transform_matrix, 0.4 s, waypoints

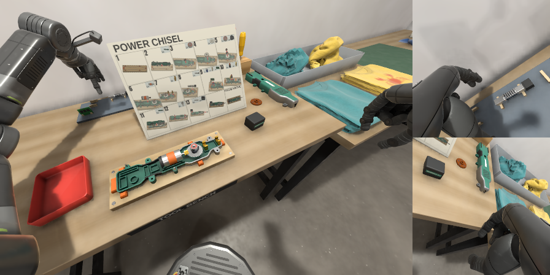R 432 -273 154, 2 -9 -100, 98 20 0, 18, tips 15 24 124, 15 70 125, 6 43 74, -10 41 66, -22 39 59. L 628 568 102, 0 0 -100, -80 -60 0, 96, tips 15 12 123, 24 -105 124, 6 -106 125, -10 -40 66, -21 -39 60. Base. Head 11 37. Camera 178 18 374, 64 16 -75, 19 -98 -4
right matrix: -0.203 0.979 0.019 0.432 0.975 0.204 -0.091 -0.273 -0.093 0.000 -0.996 0.154; gripper: 0.018; thumb: 0.015 0.024 0.124; index: 0.015 0.070 0.125; middle: 0.006 0.043 0.074; ring: -0.010 0.041 0.066; little: -0.022 0.039 0.059
left matrix: 0.598 -0.802 -0.004 0.628 -0.802 -0.598 0.000 0.568 -0.003 0.003 -1.000 0.102; gripper: 0.096; thumb: 0.015 0.012 0.123; index: 0.024 -0.105 0.124; middle: 0.006 -0.106 0.125; ring: -0.010 -0.040 0.066; little: -0.021 -0.039 0.060
base: 0.000 0.000 0.000
head: 0.200 0.649

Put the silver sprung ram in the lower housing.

right gripper: 0.017; thumb: 0.014 0.024 0.124; middle: 0.006 0.044 0.074; ring: -0.010 0.041 0.065
left matrix: 0.589 -0.808 -0.001 0.641 -0.808 -0.589 0.000 0.563 -0.001 0.001 -1.000 0.091; gripper: 0.061; thumb: 0.015 -0.011 0.125; index: 0.024 -0.082 0.125; middle: 0.006 -0.085 0.125
